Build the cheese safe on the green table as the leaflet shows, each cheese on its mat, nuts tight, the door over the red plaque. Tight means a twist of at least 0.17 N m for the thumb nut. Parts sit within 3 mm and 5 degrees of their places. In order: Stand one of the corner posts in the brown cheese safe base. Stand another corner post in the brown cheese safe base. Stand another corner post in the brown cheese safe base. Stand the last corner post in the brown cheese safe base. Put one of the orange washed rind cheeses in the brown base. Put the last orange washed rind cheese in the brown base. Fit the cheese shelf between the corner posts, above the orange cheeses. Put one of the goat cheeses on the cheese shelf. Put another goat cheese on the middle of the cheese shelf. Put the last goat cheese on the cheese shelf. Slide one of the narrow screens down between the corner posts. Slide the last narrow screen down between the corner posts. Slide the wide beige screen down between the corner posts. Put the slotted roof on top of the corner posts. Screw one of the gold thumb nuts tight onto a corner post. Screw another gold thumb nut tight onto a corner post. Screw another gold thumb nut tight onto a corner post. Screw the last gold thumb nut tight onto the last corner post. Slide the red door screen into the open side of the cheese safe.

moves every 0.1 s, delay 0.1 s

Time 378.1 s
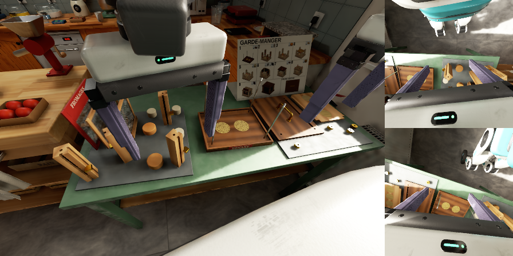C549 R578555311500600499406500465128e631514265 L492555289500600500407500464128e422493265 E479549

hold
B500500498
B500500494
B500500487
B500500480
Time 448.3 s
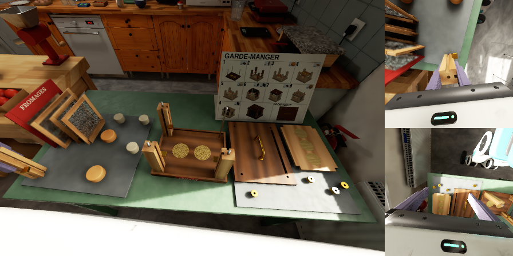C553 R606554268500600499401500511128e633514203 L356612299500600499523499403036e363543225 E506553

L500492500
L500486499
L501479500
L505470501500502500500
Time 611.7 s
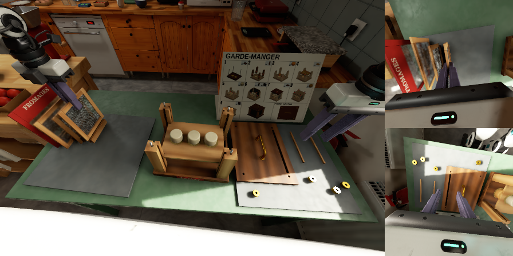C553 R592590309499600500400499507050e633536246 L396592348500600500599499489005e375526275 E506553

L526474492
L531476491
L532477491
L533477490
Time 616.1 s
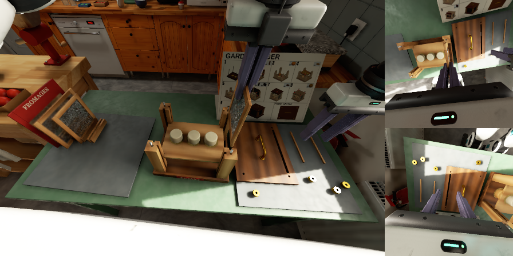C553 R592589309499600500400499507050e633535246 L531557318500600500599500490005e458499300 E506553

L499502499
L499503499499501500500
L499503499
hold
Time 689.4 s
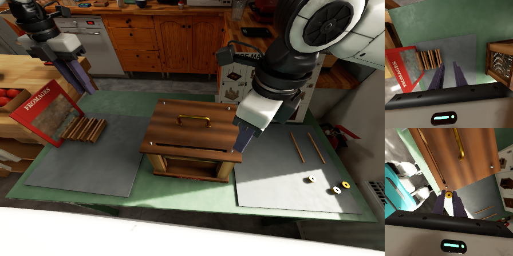C553 R531579296499600501559500581022e603527284 L411580352501600500599499489027e382515281 E506553

R492506500500491501500
R496510500500496501500
R499509500500499500500
R499506500
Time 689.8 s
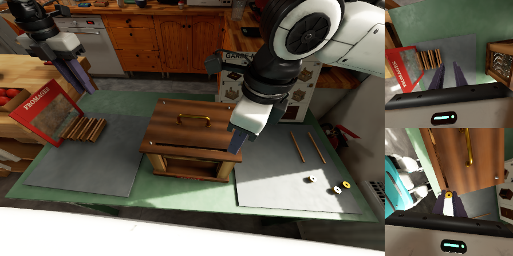C553 R529582296498600501552500585022e602529285 L411580352501600500599499489027e382515281 E506553

R499503500
R500501500
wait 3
R500501500
hold
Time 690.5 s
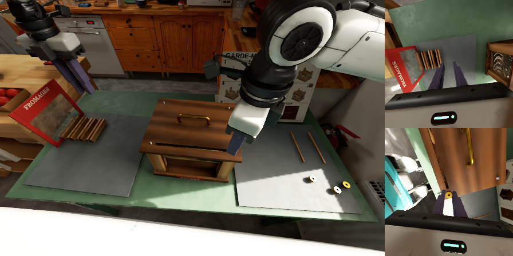C553 R528583296499600501552500585022e601530286 L411580352501600500599499489027e382515281 E506553

R500502500
R500503500
R500503500
R500503500
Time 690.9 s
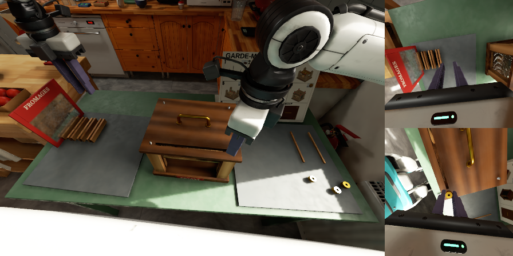C553 R528584296499600501552500585022e602530285 L411580352501600500599499489027e382515281 E506553

R500503500
R501502500500499499500
R501502500
R501502500
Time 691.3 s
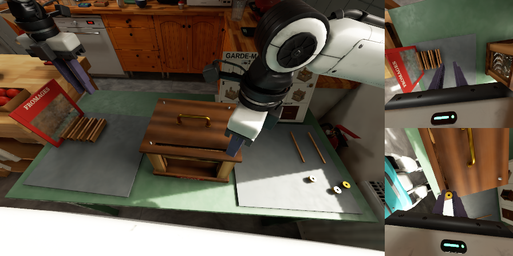C553 R528585296499600501551500586022e601531286 L411580352501600500599499489027e382515281 E506553

R501502500
hold
hold
hold
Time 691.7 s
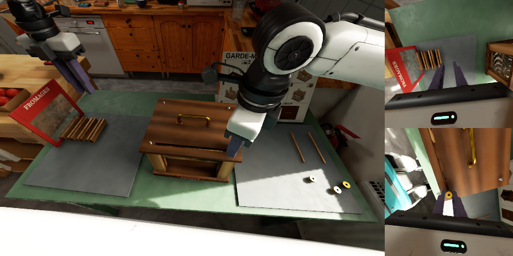C553 R528585296499600501551500586021e601531286 L411580352501600500599499489027e382515281 E506553

hold
hold
R501501500
hold
R501502500
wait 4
R501502501500523500500
R501502501500546500500
R500502501500554500500e501493499
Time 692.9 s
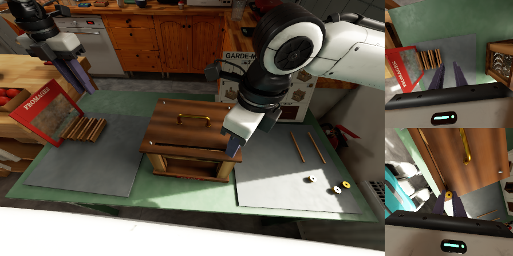C553 R528585296499600501577500564021e601531286 L411580352501600500599499489027e382515281 E506553

R500502501500554500500
R501501501500555500500
R501501501500555500500
R501501501500554500500
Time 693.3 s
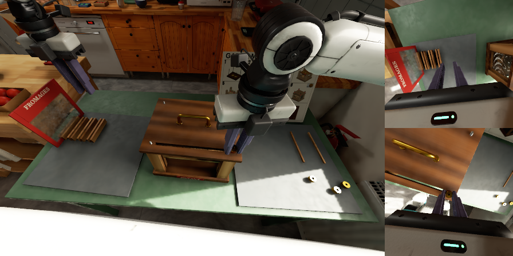C553 R528585296500600501599500488021e602528285 L411580352501600500599499489027e382515281 E506553

R501501501500555500500e501492498
R501501501500555500500
R502501501500555500500
R502501501500555500500
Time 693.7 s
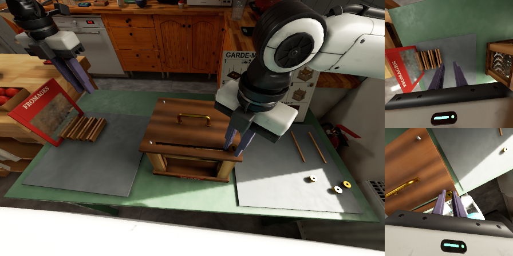C553 R527585296500600501559500419021e602525285 L411579352501600500599499489027e382515281 E506553

R502501501500554500500
R502501501500554500500e501492498
R502501501500555500500e501491498
R502501501500555499500e500492499
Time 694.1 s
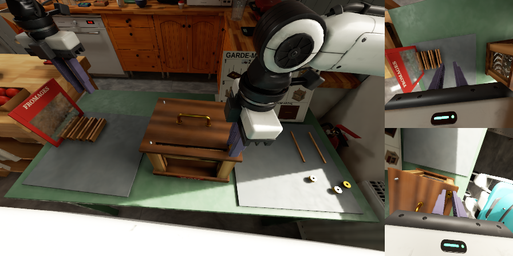C553 R527585297500600500481500402021e602522284 L411579352501600500599499489027e382515281 E506553

R502501501500555499500e500493499
R502501500500555500500e500493498
R502501500500554500500e500493498
R502501500500554500500e500493498
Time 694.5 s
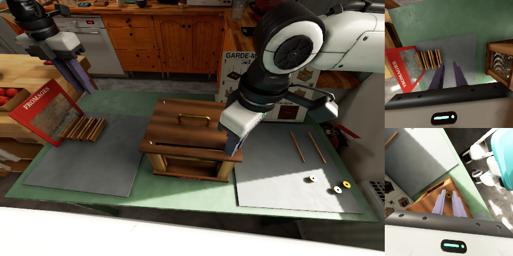C553 R528585297500600500415500447021e602519283 L411580352501600500599499489027e382515281 E506553

R501501499500555500500e499493499
R501501499500555500500e499492499
R501501499499554500500e499492498
R501501499499554500500e499492498
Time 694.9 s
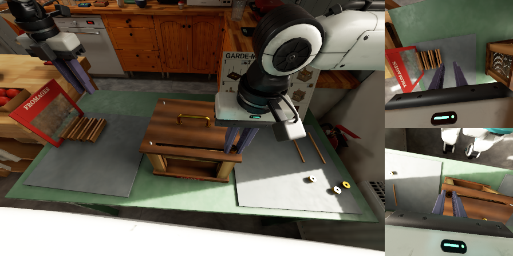C553 R528585297500600500403500526021e602516283 L411580352501600500599499489027e382515281 E506553

R501501500500554500500
R501501500500554500500
R501501500500550500500
R500501500500531500500
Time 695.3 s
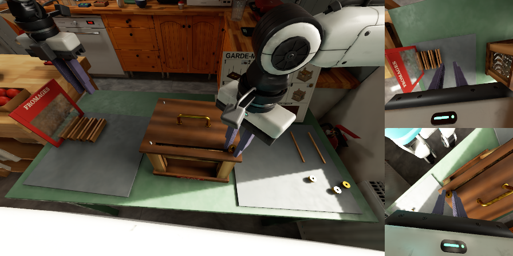C553 R528585297500600500451500587021e601513282 L411580352501600500599499489027e382515281 E506553

R500501500500511500500
hold
hold
R500501500500500500515
R500501500500500500513
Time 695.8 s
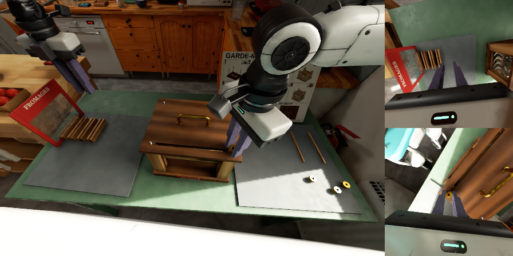C553 R528585297500600500460500592021e601513282 L411580352501600500599499489027e382515281 E506553

hold
hold
hold
hold
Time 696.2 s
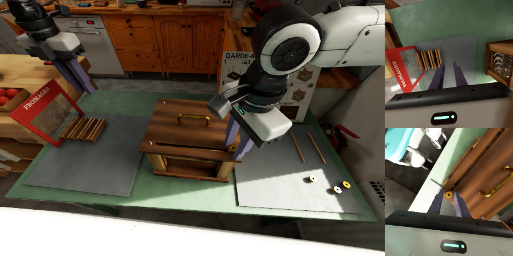C553 R528586297500600500461500592034e601513282 L411580352501600500599499489027e382515281 E506553

R500500500500496501500
R500499500500477501500
R500499500500457500500e500504501
R500500500500448499500e499504502
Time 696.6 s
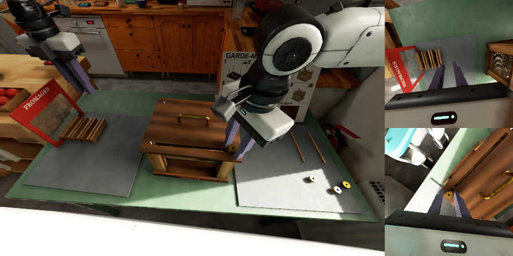C553 R528586297499600500440500580034e602514282 L411580352501600500599499489027e382515281 E506553

R500500500500447499500e500506502
R500500500500447500500e501508502
R500500500500447500500e501508502
R500500500500447500500e500507502
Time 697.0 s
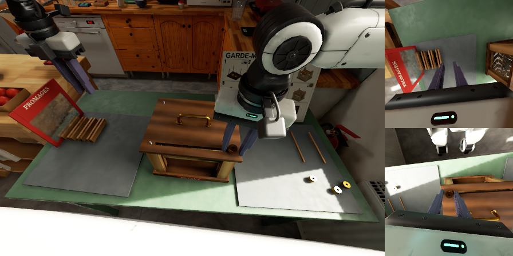C553 R528586297500600499401500512034e602517283 L411580352501600500599499489027e382515281 E506553

R500501500500447500500e500507501
R500500500500447500500
R500500500500447499500
R500500500500447499500
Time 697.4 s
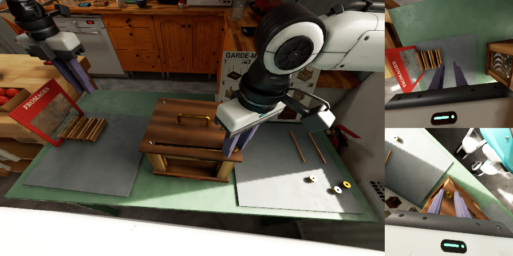C553 R528585297500600499423500436034e602521284 L411579352501600500599499489027e382515281 E506553

R500500500500447500500
R500500500500447500500e501504501
R501500500500447500500e499503501
R500501500500447500500e500505501
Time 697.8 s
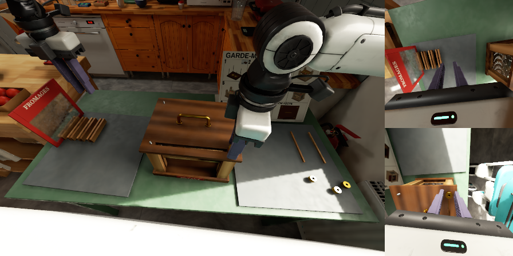C553 R528586297501600500493500400034e602524284 L411580352501600500599499489027e382515281 E506553

R500501500500447500500e500506501
R500500500501447500500e499505501
R500500500501447500500e499506501
R500500500500447500500e499506501
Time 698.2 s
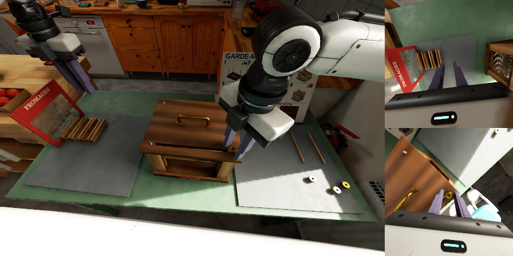C553 R528586296501600501567500426034e602527285 L411580352501600500599499489027e382515281 E506553

R499500500500447500500e499505501
R499500500500447500500e499505501
R500500500500447500500e499505501
R500500500500447500500e499505501
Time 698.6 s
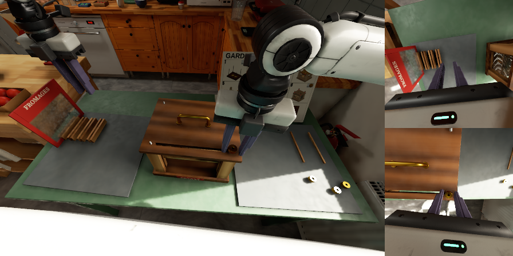C553 R528586296500600501600500497034e602528285 L411580352501600500599499489027e382515281 E506553

R500500500500447500500e498505501
R500500500500447500500e501505500
R500500500500450500500
R501500500500469500500
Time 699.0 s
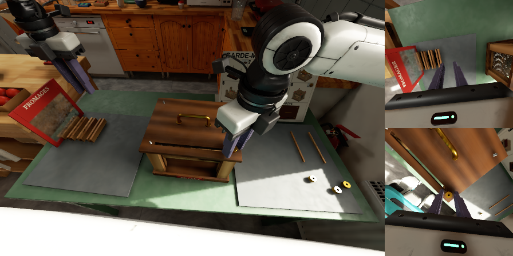C553 R528585296499600501571500570034e601530286 L411579352501600500599499489027e382515281 E506553

hold
R500500500500499500500
hold
R500500500500500500495
hold
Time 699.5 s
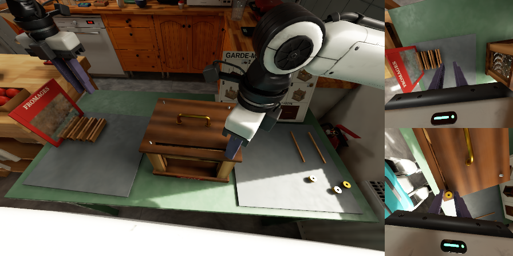C553 R528585296499600500557500582034e601531286 L411579352501600500599499489027e382515281 E506553

hold
R500500500500500500495
hold
R500500500500500500495
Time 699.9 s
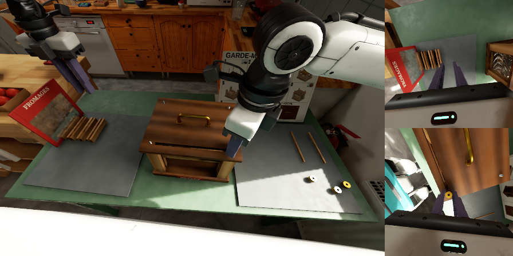C553 R528585296499600500557500582024e601531286 L411579352501600500599499489027e382515281 E506553

hold
R500500501500500500495
hold
R500500501501501500495
hold
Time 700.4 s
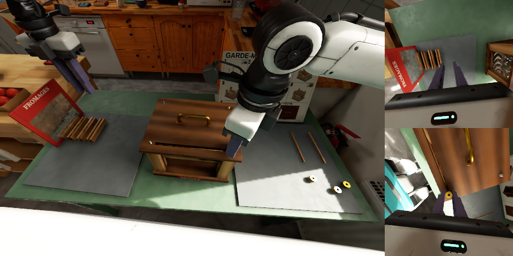C553 R528585296499600501558500582022e601531286 L411579352501600500599499489027e382515281 E506553

R500500501500500500500
hold
hold
R500501501500508500500
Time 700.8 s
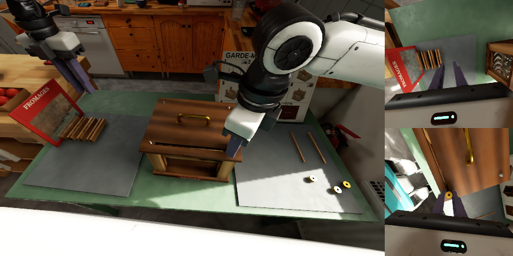C553 R528585296499600500558500582022e601531286 L411579352501600500599499489027e382515281 E506553

R500501501500518500500
R500501501500531500500
R501501501500543500500
R501501501500550500500e500494499
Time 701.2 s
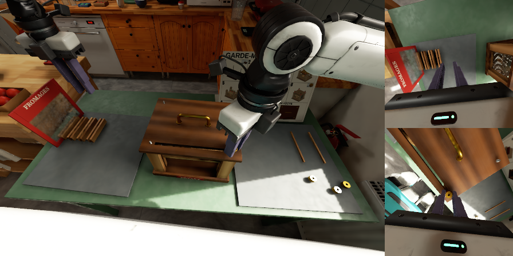C553 R528585296499600501587500549022e602530286 L411579352501600500599499489027e382515281 E506553

R501501501500551500500e500492499
R501502501501551500500e500494499
R501502501501551500500e500495499
R501502501500550500500e500496499
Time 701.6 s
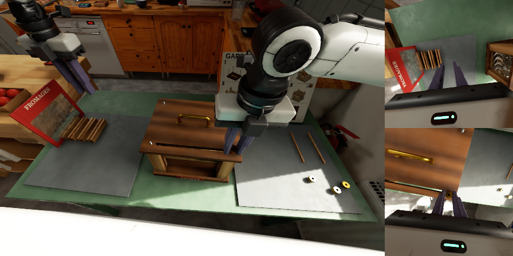C553 R528586296500600501597501475022e602528285 L411580352501600500599499489027e382515281 E506553

R501502501500550500500e501496499
R501502501500551500500e501496499
R501502501500551500504e500495499
R502502501500551500500e500495499
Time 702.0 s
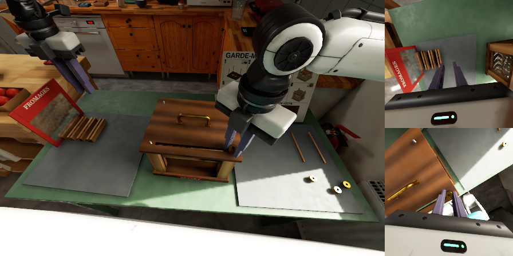C553 R527585296500600501553501415022e602525285 L411579352501600500599499489027e382515281 E506553

R502501501500551500500e500495499
R502501501500551500500e500495499
R502501500499550500500e500494499
R502501500499550500500
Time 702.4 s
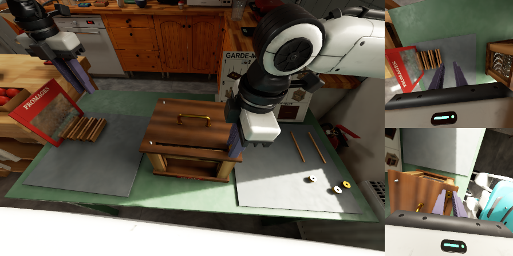C553 R527586297500600500480500402022e602523284 L411580352501600500599499489027e382515281 E506553

R502501500500551499500
R502501500500551499500
R501501500499551500500
R502501500499551500500e500492498
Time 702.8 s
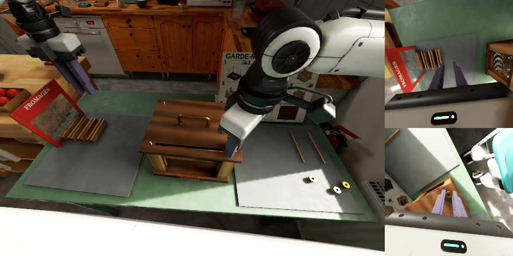C553 R527586297500600500418500443022e602522284 L411580352501600500599499489027e382515281 E506553

R502501500500550500500e500490497
R501501500500550500500e500492498
R501500500500551500500e499493499
R501500500500551500500e499493498
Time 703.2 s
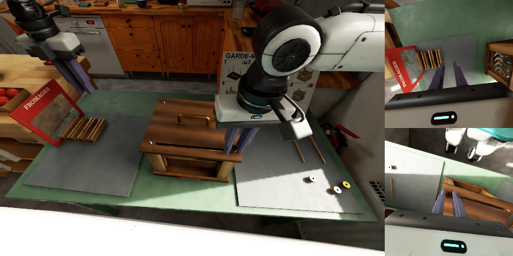C553 R528586297500600500401500515021e602518283 L411580352501600500599499489027e382515281 E506553

R501501500500550500500e500493498
R501501500500550500500e500493498
R500501500500548500500e499493498
R500501500500537500500e499495499
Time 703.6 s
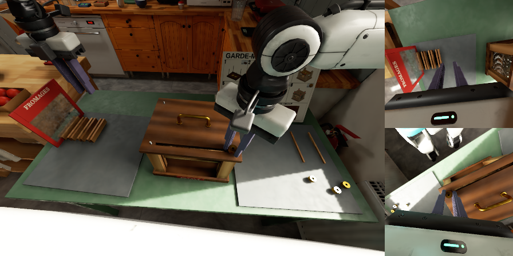C553 R528585297500600500438500578021e601514283 L411579352501600500599499489027e382515281 E506553

R500501500500524500500e500497499
R500501500500512500500e501498500
hold
hold
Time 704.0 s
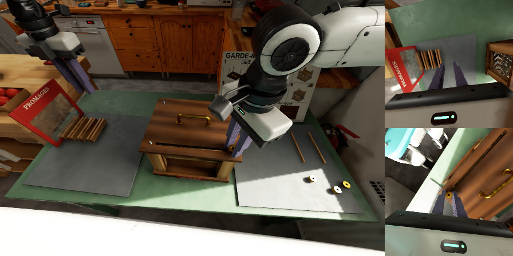C553 R528586297500600500457500590022e601514282 L411580352501600500599499489027e382515281 E506553

hold
R500501500500499500515
R500501500500499500513
hold
R500501500500500500500
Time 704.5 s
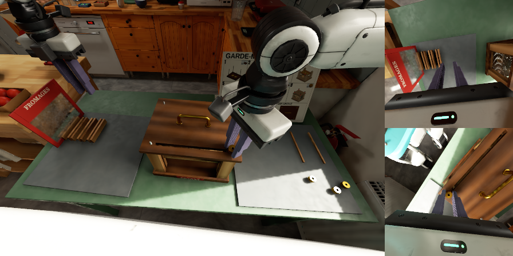C553 R528586297500600500457500590022e601514282 L411580352501600500599499489027e382515281 E506553

hold
hold
R500500500500496500500
R500500500500477500500
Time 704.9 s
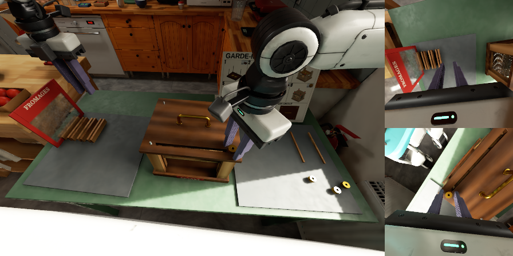C553 R528586297500600500455500589035e601514282 L411580352501600500599499489027e382515281 E506553

R500500500500458500500
R500500499500449500500
R500500500500447500500e500506501
R500500500500447500500e500505501
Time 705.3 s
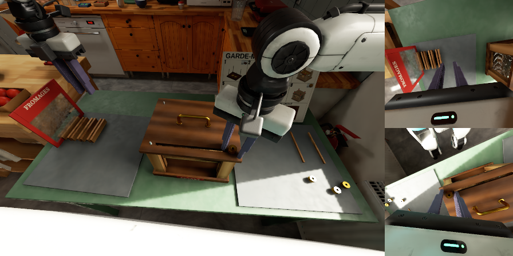C553 R528586297500600500408500538035e602517283 L411580352501600500599499489027e382515281 E506553

R500500500500447500500e500506501
R500501500500447499500
R500501500500448499500
R500500500500448500500
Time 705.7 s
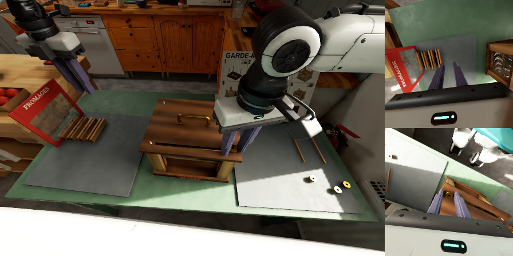C553 R528586297501600500408500460035e602520284 L411580352501600500599499489027e382515281 E506553

R500500500500447500500
R500500500500447500500e500504501
R500500500500447499500e499502501
R500499500500447500500e500504501
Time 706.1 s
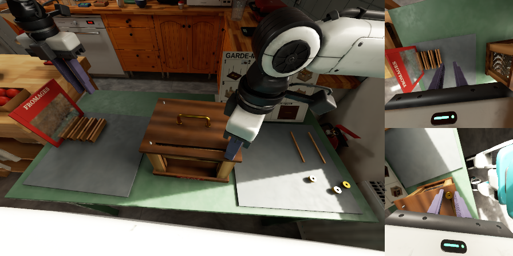C553 R528586297501600500465500406035e602522284 L411580352501600500599499489027e382515281 E506553

R500499500500447500500
R501500500500448500500
R500501500500447500500
R499500500501447500500
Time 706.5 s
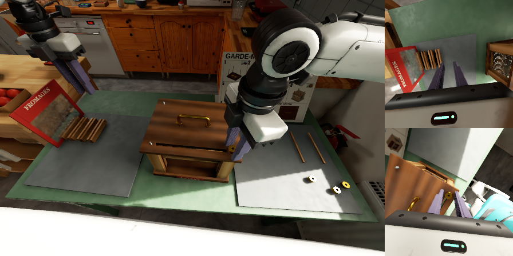C553 R528587296501600500544500410035e602526285 L411580352501600500599499489027e382515281 E506553

R500500500501447500500e499502500
R500500500500447500500
R500500500500448499500
R500500500500448500500
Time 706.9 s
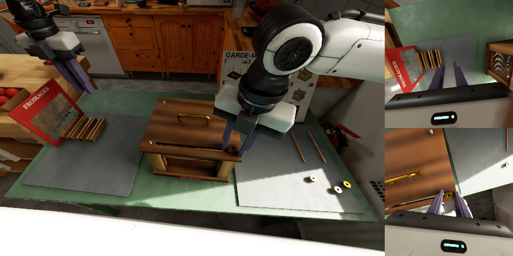C553 R528586296500600501595500469035e602527285 L411579352501600500599499489027e382515281 E506553

R500501500500447500500
R501500500500447500500e500502500
R500500500500447500500e500501500
R500500500500447500500e500503500
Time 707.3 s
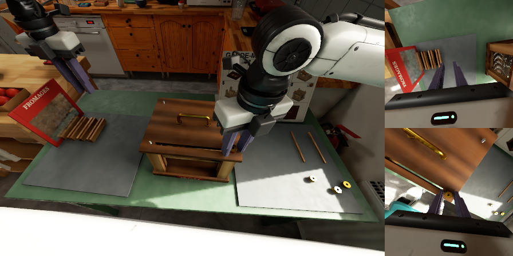C553 R528586296500600501588500547035e602529285 L411579352501600500599499489027e382515281 E506553

R500500500500451500500 Le500498500
R500499501500470500500
R500500500500490500500
hold
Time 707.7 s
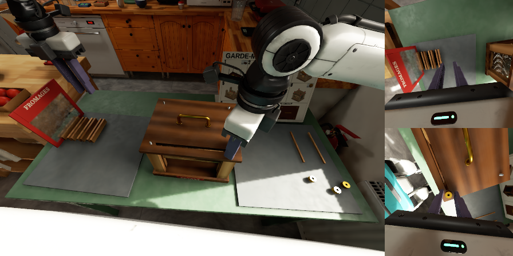C553 R528586296499600501557500582035e601530286 L411580352501600500599499489027e382515281 E506553

R500500500500500500500
R500500500500500500497
hold
hold
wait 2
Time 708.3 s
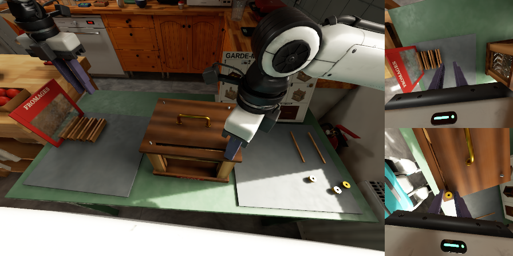C553 R528586296499600501557500582032e601530286 L411580352501600500599499489027e382515281 E506553

R500500500500500500497
hold
R500500500500500500497
hold
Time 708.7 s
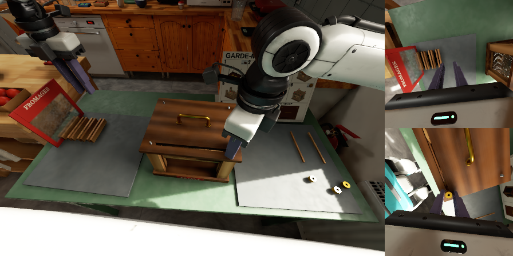C553 R528586296499600501557500582026e601530286 L411580352501600500599499489027e382515281 E506553

R500500500500500500497
hold
R500500501500500500497
hold
R500500501500500500497
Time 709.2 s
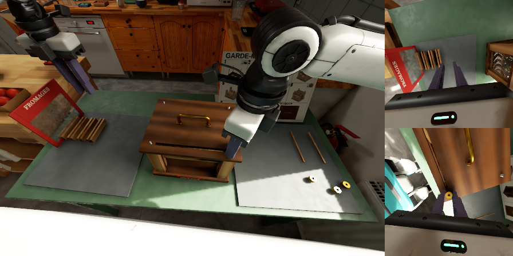C553 R528586296499600500557500582022e601530286 L411580352501600500599499489027e382515281 E506553

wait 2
R500500501501523500500
R500500500501545500500
R500500501500553500500
R501500501500554500500
